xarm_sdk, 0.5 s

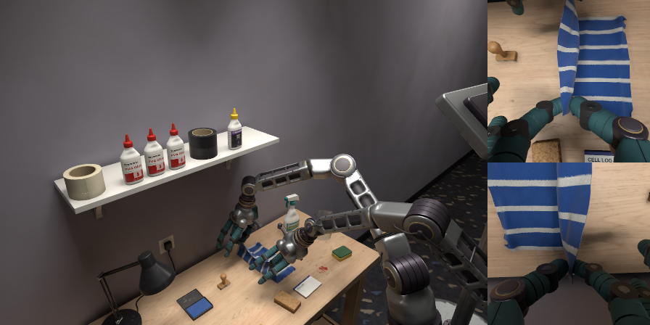R 195 -972 995, 4 -14 -99, 100 0 4, 0, tips 0 -15 233, 37 124 232, 0 12 236, -37 124 233. L 193 -718 1002, 11 -52 -84, -99 -3 -11, 0, tips 0 16 233, 37 -125 232, 0 -11 236, -37 -124 232. Camera 1111 103 2103, -60 -68 -42, -75 66 -1
right.set_servo_cartesian([194.6, -971.8, 994.9, 177.6, 8.3, 89.6])
right.set_gripper_position(0)
right.move_thumb(0.0, -14.8, 232.8)
right.move_index(36.8, 124.4, 232.3)
right.move_middle(0.0, 11.7, 236.1)
right.move_ring(-36.8, 123.8, 232.5)
left.set_servo_cartesian([193.3, -718.2, 1001.8, -172.7, -31.6, -92.1])
left.set_gripper_position(0)
left.move_thumb(0.0, 15.5, 232.5)
left.move_index(36.8, -124.7, 232.2)
left.move_middle(0.0, -10.7, 236.5)
left.move_ring(-36.8, -123.9, 232.1)

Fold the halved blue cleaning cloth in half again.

right.set_servo_cartesian([193.0, -970.8, 996.0, 177.7, 8.3, 89.7])
right.move_thumb(0.0, -5.1, 228.5)
right.move_index(36.9, 124.7, 231.8)
right.move_middle(0.0, -3.7, 229.6)
left.set_servo_cartesian([193.5, -718.0, 1002.1, -173.1, -31.9, -91.9])
left.move_thumb(0.0, 6.6, 229.1)
left.move_index(36.9, -124.5, 232.3)
left.move_middle(0.0, 5.0, 229.5)
left.move_ring(-36.9, -124.5, 232.3)
